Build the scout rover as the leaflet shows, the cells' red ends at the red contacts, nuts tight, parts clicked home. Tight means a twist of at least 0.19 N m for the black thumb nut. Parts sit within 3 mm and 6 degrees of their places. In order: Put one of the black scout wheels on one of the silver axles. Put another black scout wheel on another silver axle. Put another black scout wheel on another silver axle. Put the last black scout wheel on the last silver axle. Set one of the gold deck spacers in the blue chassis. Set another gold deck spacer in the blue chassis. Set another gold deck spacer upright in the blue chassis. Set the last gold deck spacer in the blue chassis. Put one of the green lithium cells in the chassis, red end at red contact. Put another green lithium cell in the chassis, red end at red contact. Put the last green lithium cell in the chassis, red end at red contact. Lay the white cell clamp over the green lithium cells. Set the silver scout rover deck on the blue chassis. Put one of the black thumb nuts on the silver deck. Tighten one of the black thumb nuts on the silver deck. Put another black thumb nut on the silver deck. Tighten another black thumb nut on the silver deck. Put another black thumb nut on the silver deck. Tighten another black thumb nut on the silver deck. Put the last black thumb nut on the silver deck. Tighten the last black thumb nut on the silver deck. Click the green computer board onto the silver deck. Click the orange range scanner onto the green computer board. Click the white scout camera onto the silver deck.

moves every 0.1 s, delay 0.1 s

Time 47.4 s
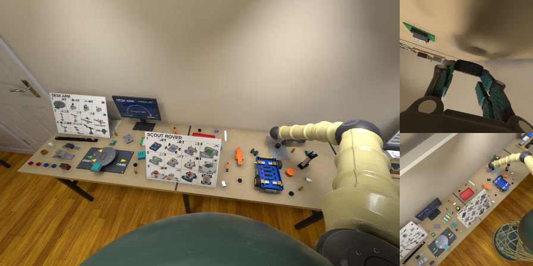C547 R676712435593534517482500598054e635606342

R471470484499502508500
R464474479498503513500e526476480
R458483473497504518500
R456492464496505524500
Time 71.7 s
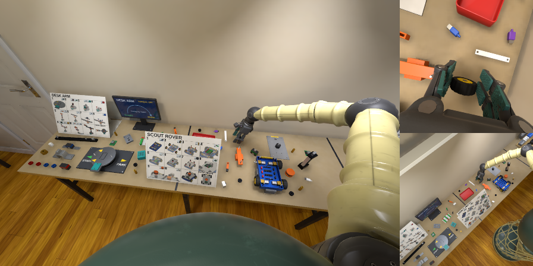C547 R563711431472596503512500599055e634587347

R500498499
R500488495
R502477489
R504467478
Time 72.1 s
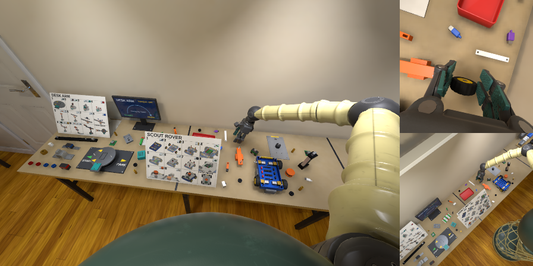C547 R563708429472596503512500599055e635586346

R506464465
R510473452e536486465
R512488443
R512507441
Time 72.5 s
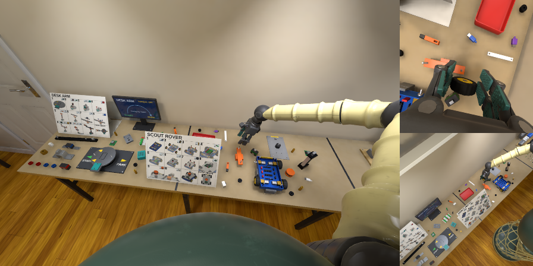C547 R567695413473596504513500599055e648577335

R510522444
R508536455
R507541468
R510532480
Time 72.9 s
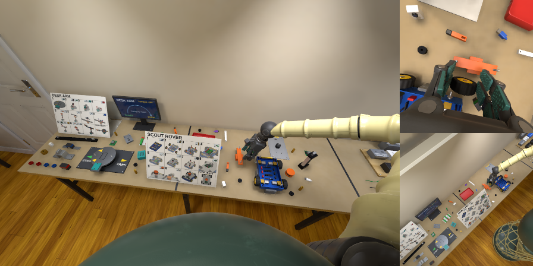C547 R571707391472596503512500599055e657579323

R512519488
R508507494
hold
hold
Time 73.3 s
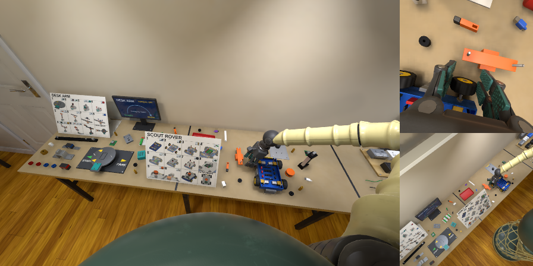C547 R575714387472596503512500599055e658582321

hold
hold
hold
R500499500
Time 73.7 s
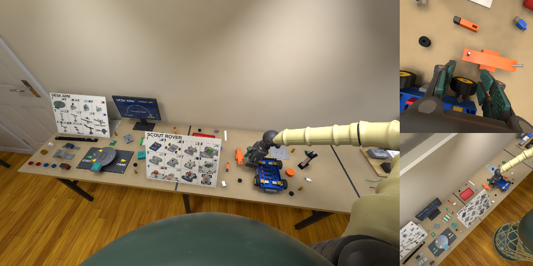C547 R575714387472596503512501599055e658582321

R501499500
R503499500500501500500
R505499499
R505499499
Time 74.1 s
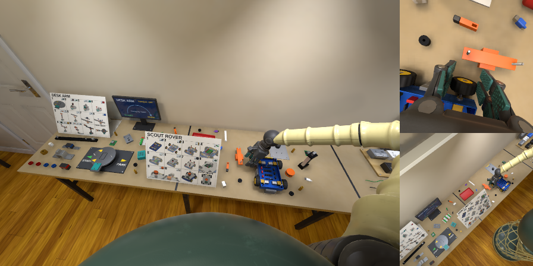C547 R576714387472596503513501599055e659582320

R505500499
R506500498
R508500498
R500500500500500499500
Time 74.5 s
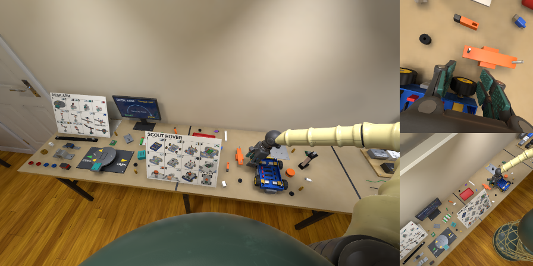C547 R578714386471596503513500599055e661582319

R499500500
hold
hold
hold
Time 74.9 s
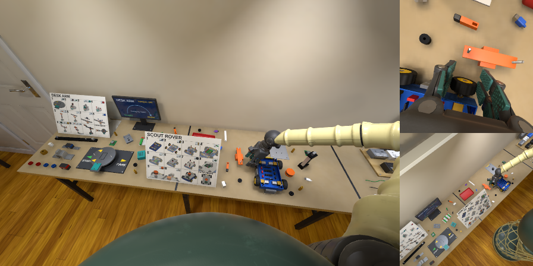C547 R577714386472596503513500599055e660582319

hold
R500500499
R499500500
R498499499500501500500
hold
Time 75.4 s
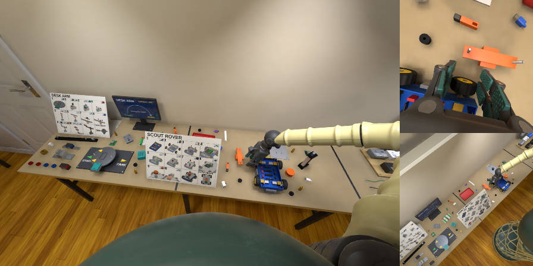C547 R577714387472596503513500599055e659582320

R500499500
R502500500
R504500499
R506500499
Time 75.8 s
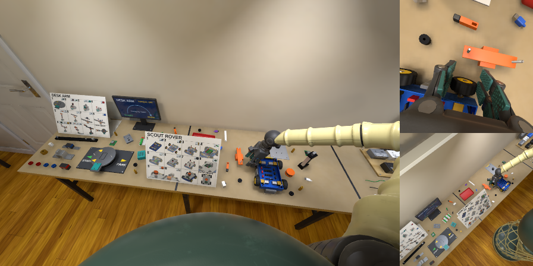C547 R577714386472596504514500599055e660582319

R508500498
R509501498
R508501499
R507501499
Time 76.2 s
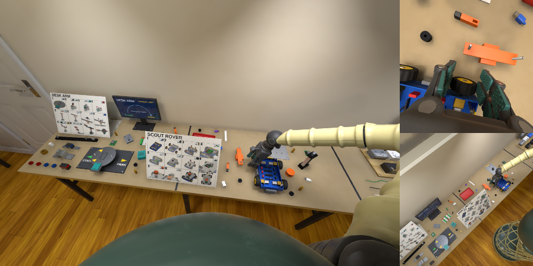C547 R580713386472596504514500599055e661582318

R505501499
hold
hold
R500501500
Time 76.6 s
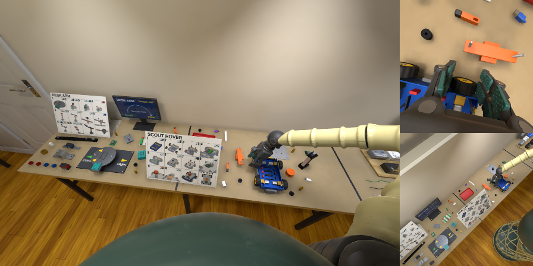C547 R581713386471596504514500599055e662582317

hold
hold
hold
hold
hold
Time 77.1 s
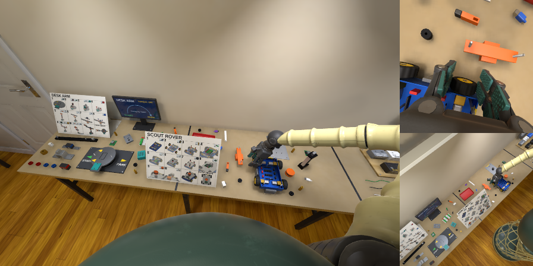C547 R581713386472596504513500599055e661582317

R500500499500500500514
R500500499500500500511
R499500499
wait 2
R499499500
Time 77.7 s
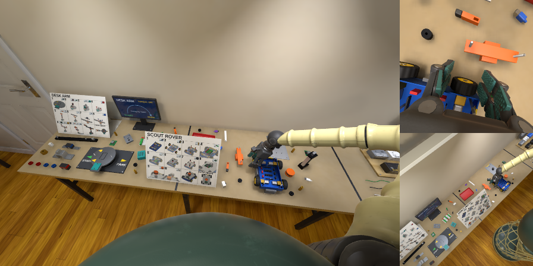C547 R581713386472596504514500599066e661582317

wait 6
R499499500
hold
hold
R499500500
R499498500
R498488499
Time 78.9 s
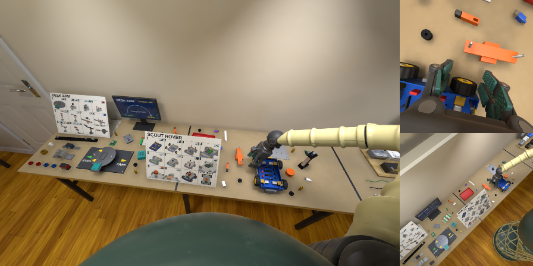C547 R580713386472596504514500599066e661582317

R498475498500500499500
R507463492500495498500
R519458484500490497480
R533467475500483496500
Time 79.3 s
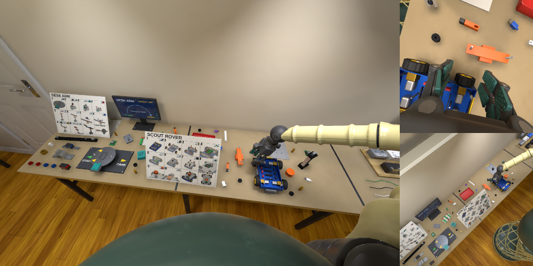C547 R583701384473596503508500600065e665579311

R545480469500476495500
R552490466500472493500
R554495465500469492500
R554499464501468492500
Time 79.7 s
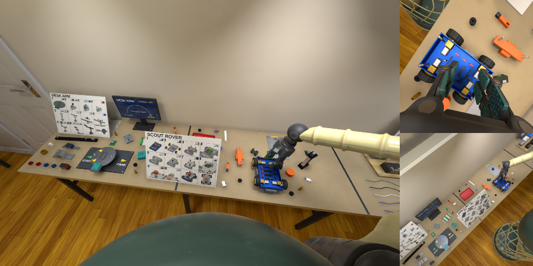C547 R602693371482598496472499596046e675579290

R554502464503468493500
R554507465504468493500
R553513467504470494500e507511448
R549521470504474495500e504507455
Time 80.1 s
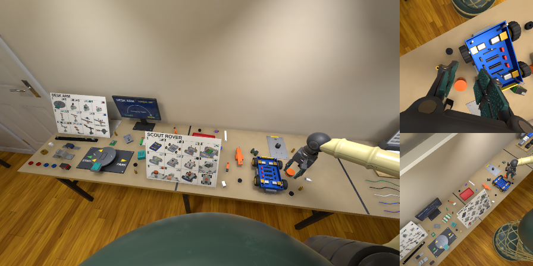C547 R626694356494600496431499572046e681585265

R543527473503478495500
R529525482502485497500
R516520490501493498500
R507511496
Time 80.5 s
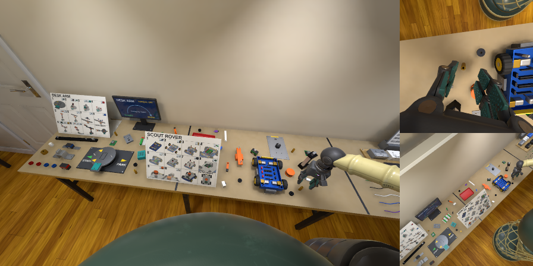C547 R642705347499600499414500551046e681588250

hold
R498499499
hold
hold
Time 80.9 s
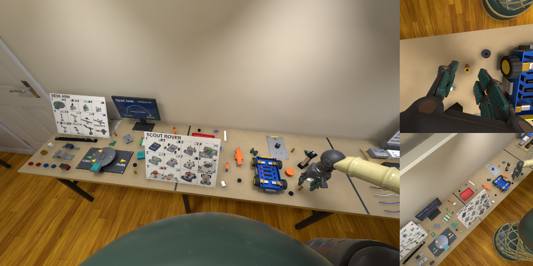C547 R642707346500600500413500550046e680588250

hold
R497499500
hold
hold
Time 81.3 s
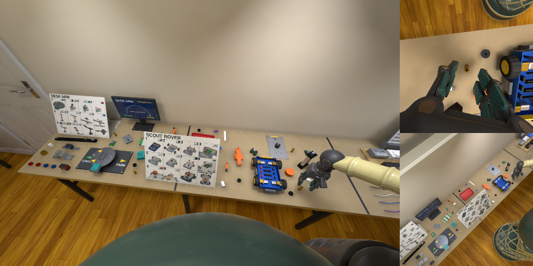C548 R640707346500600500413500550046e679588250

hold
R498508499501499500480
R498516499
R499519500
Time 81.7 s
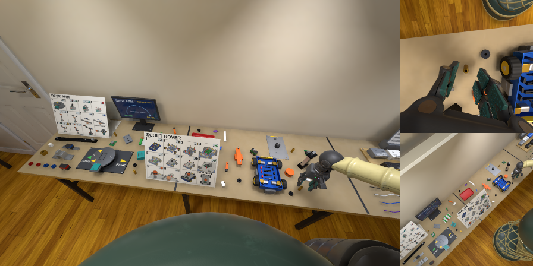C547 R640709345500600500413500549034e680588251

R499518500
R500514500
R500508499
R500503500
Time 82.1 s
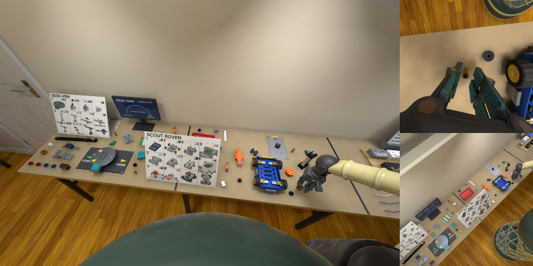C547 R641716346500600500413500549026e680587256

hold
hold
hold
hold
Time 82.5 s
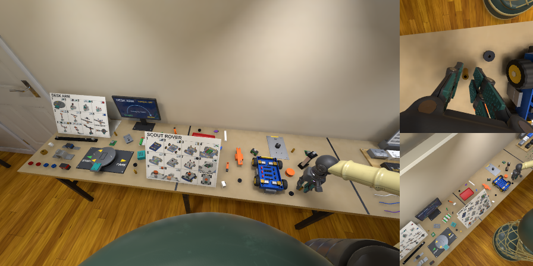C547 R642716346500600500413500549026e681587258

hold
R501500499
hold
hold
R500500500
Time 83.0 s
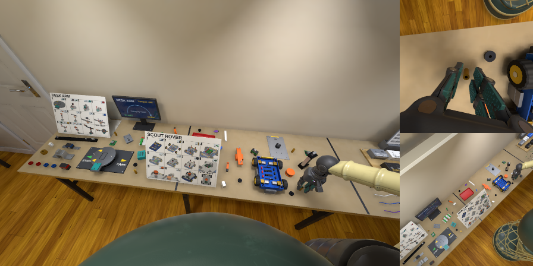C547 R643717346500600500413500549026e681587257

hold
R499499500500500500474
hold
hold
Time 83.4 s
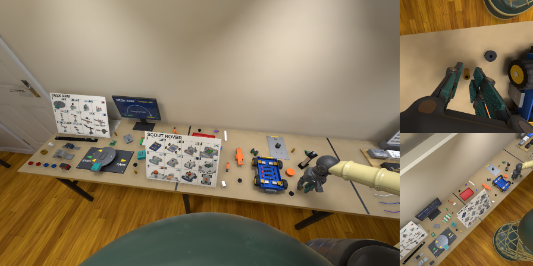C547 R643717346500600500413500549025e681587257

hold
hold
hold
hold
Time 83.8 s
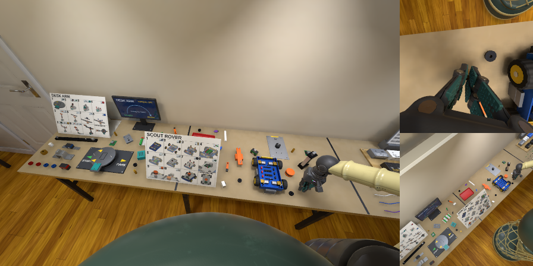C547 R642717346500600500413500549007e681587257

R498496499
R498492499
R498485499
R497479499
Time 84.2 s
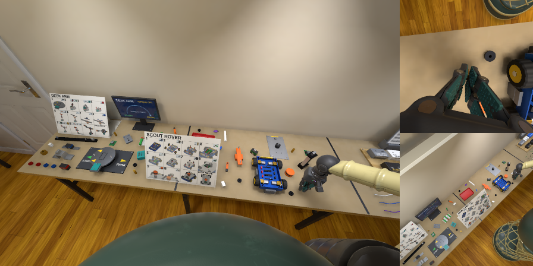C547 R641715345500600500413500549007e680587255

R498484499
R498493500
hold
hold
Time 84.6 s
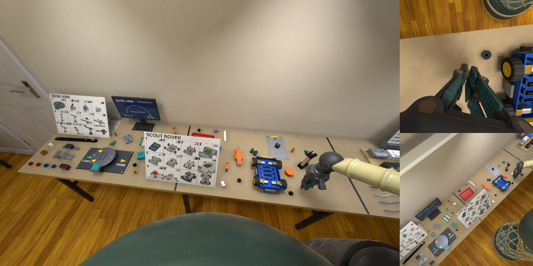C547 R641709345500600501413500549007e680588251

hold
hold
R493493500500497500500
R485485500500492500500
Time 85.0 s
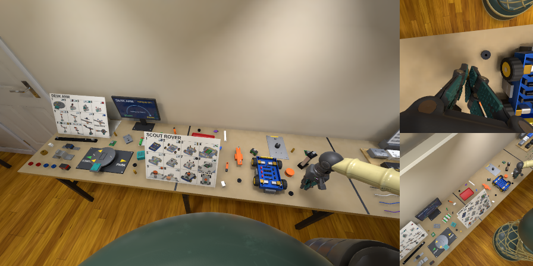C547 R641709345500600500413500549007e680588251

R473478499500483500500
R462474497499474500500
R456471497499469500500
R454473498500467500500
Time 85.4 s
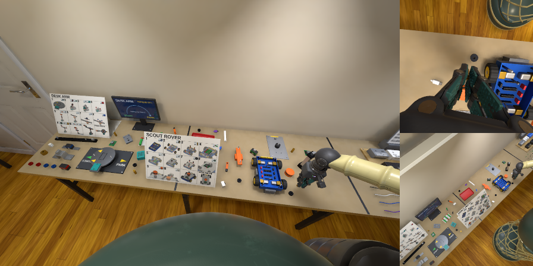C547 R630700345500600500404500526007e680588250

R455481499500471500500
R459490499499477500500
R472502499499486501500
R486511500500494501500
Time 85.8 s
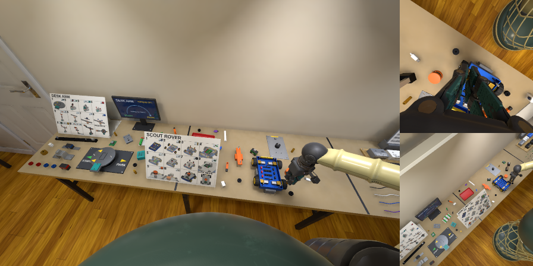C547 R611692344501600500401501483007e680586259

R497509500
hold
hold
hold
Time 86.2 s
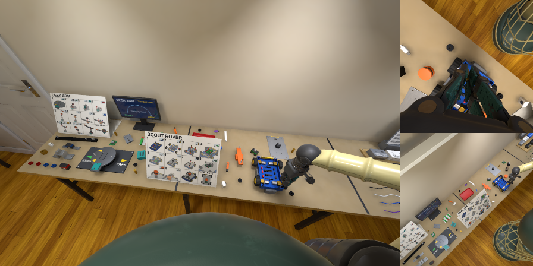C547 R609695344500600500402500478007e681585263

hold
R497499499
R496499499
R496499499
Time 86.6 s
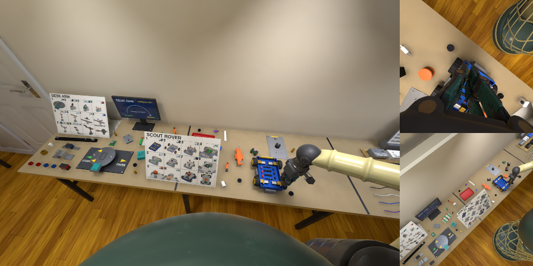C547 R608695344500600500402500478007e680585262

R497499499
hold
hold
hold
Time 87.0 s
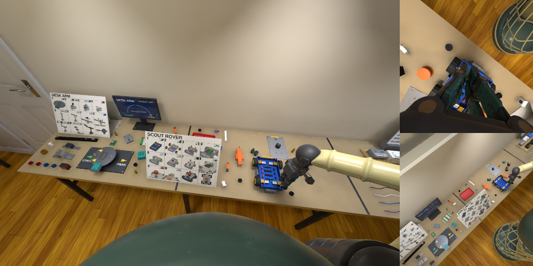C547 R609694344500600500402500478007e682585263

R502501501
R502501501
hold
hold
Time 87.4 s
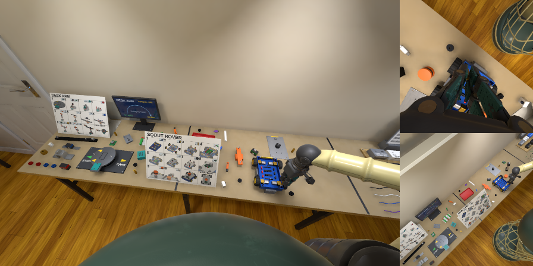C547 R609695344500600500402500478007e681585263

hold
hold
R501500500
R502500501
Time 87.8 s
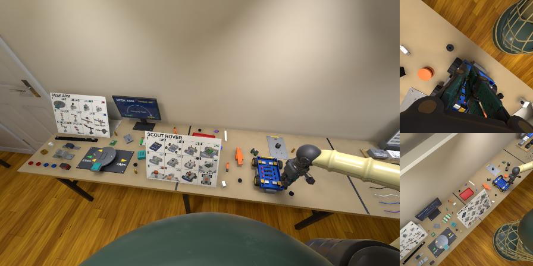C547 R609695344500600500402500478007e681585263

hold
R500499500
hold
hold
